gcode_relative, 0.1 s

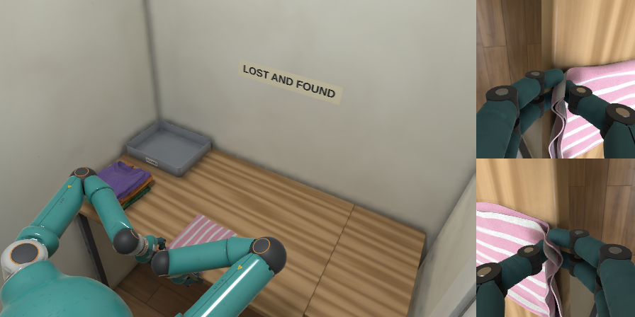R 424 -69 820, 53 0 -85, -85 0 -53, 0, tips 0 -9 143, 12 2 144, -12 1 144. L 423 71 820, 53 0 -85, 85 0 53, 0, tips 0 10 145, 12 -1 147, -12 -1 147. Base. Camera -133 -526 1885, 68 38 -63, 51 -86 4

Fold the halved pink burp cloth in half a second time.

T1 G91 G1 X1.7 Y0.4 Z5.1 A-0.2 B0.5 C0.0 S0.0
T2 G91 G1 X1.9 Y0.8 Z4.6 A0.0 B0.6 C0.0 S0.0
